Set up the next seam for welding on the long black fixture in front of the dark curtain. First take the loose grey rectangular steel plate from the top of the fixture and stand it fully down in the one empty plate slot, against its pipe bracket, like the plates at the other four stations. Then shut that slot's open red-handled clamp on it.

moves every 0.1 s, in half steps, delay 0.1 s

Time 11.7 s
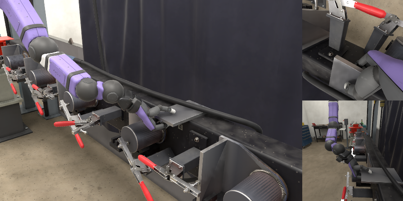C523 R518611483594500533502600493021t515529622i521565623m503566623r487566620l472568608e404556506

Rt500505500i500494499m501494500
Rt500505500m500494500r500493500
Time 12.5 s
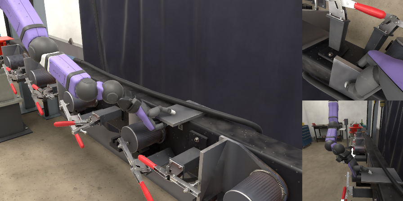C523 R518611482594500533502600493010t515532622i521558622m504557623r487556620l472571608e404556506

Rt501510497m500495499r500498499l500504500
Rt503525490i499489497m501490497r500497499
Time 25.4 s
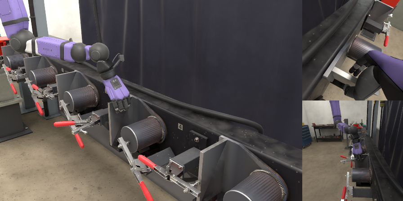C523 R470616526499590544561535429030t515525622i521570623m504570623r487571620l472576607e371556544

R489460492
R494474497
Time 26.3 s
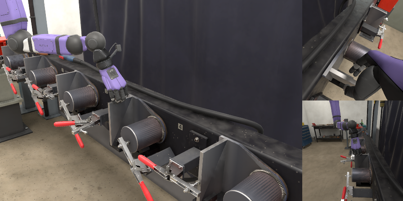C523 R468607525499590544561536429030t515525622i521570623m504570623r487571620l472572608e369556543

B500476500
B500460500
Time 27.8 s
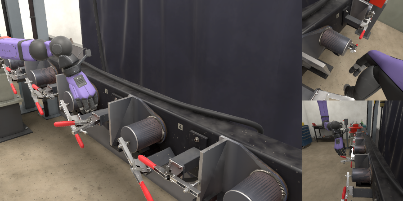C523 R442607503499590544561536429030t515525622i521570623m504570623r487571620l472572608e344556521

R461508495494486488500
R441516495492480484500t500505500i500495500m500495500r500493500
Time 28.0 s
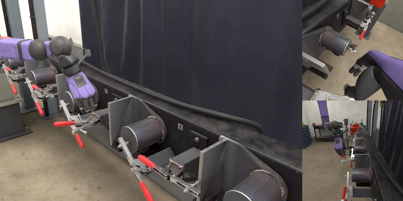C523 R440608502500590543564533430027t515527622i521569623m504568623r487568620l472570608e338556523

R436520495490476480500t500505500i501491499m500495500r500493499l500496500
R432526499488474477500t500505500i501491499m500495500r500493500l500495500
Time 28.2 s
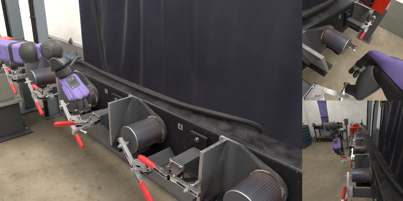C523 R435609502502591540569528433022t515529622i521568623m504566623r487564620l472569608e335557524

R435530505488474477500t500505500i500494499m500495500r500494500l500494500
R443532512488474477500t500505500i500496499m500495500r500495500l501494500
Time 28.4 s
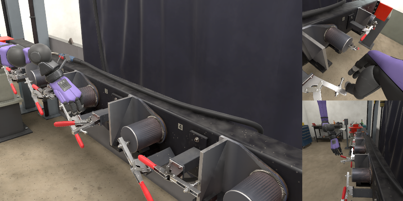C523 R426612501507593536579517441013t515533622i521560622m504562623r487559620l472565608e322556531

R448536516488474477500t500504500i500495499m500495500r500494500l501494500
R447544523489476479500t500505500m500495500l500494499
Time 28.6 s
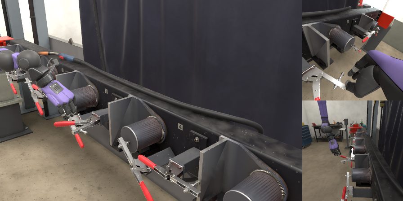C523 R422615502510594533584510447009t515535622i521559622m504560623r487557620l472562608e319556533

R450552529489476479500t500505500i500499500m500495500l500493499
R451556532488474477500t500505500i500496499m500495500
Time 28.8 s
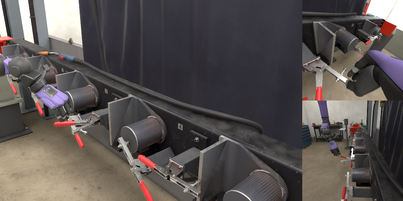C523 R415621505516594530590499457002t515538622i521555621m504556623r487552620l472557607e313554540

R453560531488474477500t500502500i500499500m500499500
R461558525489474479500t501510496i499493498m500497499
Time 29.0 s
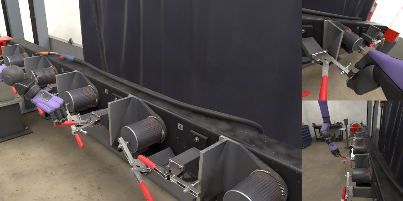C523 R410627509521594527593489466000t515541622i521554621m504553623r487552620l472554607e313553545

R472552519487474480500t503524488i499487495m500493497
R483544511487476480500t506535477i498480490m501489494
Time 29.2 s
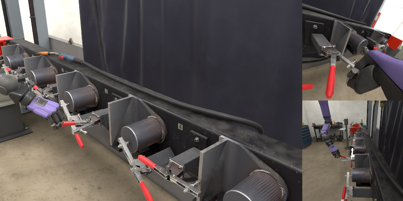C523 R407632511524593526595483473000t515542622i521553621m504553623r487552620l472553607e314553546

R491540509491478482500t507535476i498479490m501489494
R497538504494486489500t505528483i497482492m500491496
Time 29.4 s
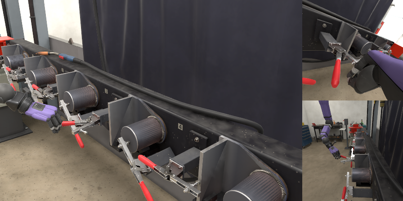C523 R405637513531592524595472485000t515547620i522552620m506551622r487552620l472553607e320555544

R499536503498494496500t506532477i497478489m498489494
R498522505t505530480i497480490m498490495
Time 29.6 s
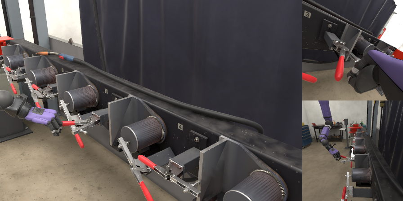C523 R405640512533591524594469489000t515547620i522553621m507551622r487552620l472553607e322555543

R502508499t503516493i498489496m499495498
Rt504526484i497482492m498492496
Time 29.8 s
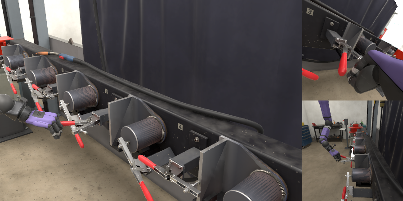C523 R405643513533591524594469489000t515548620i522553621m506550622r487552620l472553607e323555541

R500500500t504522488i498485494m500493497
R497500504t502509496i498492497m500497499
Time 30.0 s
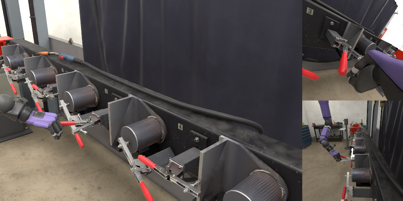C523 R405643513533591524594469489000t514548620i523552620m504550623r487552620l472553607e323555541

R494500519500496500500t501500501i498498499m500500499
R490500537502492499500t501496502i498500500m500501500
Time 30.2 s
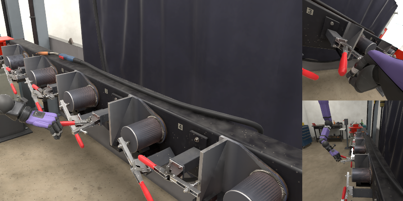C523 R405643513533591524595469489000t514548620i523552620m504550623r487552620l472553607e323555541

R485500553502484499500t504517492i498489496m501495498
R482500561501480497500t506530481i498481491m501491495
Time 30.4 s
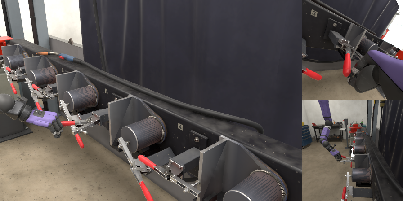C523 R404643518532591526595469493000t514546622i521554621m504551623r487552620l472553607e322555543

R484500574503476496500t507534477i498478490m501489494
R489502578504476498500
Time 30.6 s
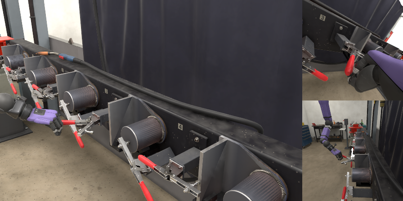C523 R402643522531591527595468498000t514548621i521554621m504550623r487552620l472553607e321555543

R501502576504480498500t506526484i498481492m500492496
R511500573502484499500t502503499i499496499m500499500
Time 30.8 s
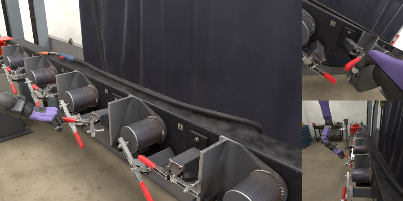C523 R401643532529590532594467508000t514549620i522552620m504550622r487552620l472553607e319555543

R522500563502490499500t502496501i499500500m500501500
R529498555t502497501
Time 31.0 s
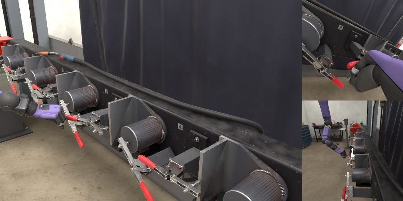C523 R402643537528590533594467511000t513548620i522551620m503550623r487552620l472553607e317555542

R538498548t503515493i499491497m501496498
R546496544t507533479i498481491m501490495
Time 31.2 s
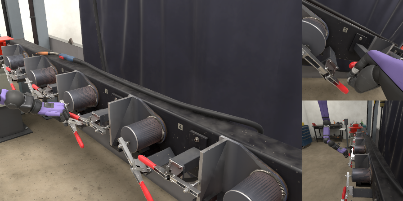C523 R404643543527590534593467513000t514545621i521552620m504551623r487552620l472553607e313554539

R549496547t504521490i499492497m500497498
R546498544t502502500i500505502m500505502
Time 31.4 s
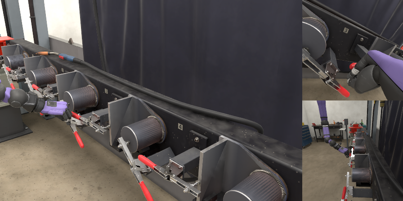C523 R406643545528590534594467512000t513543622i521547618m504546621r487552620l472553607e311554535

Rt502501500
hold
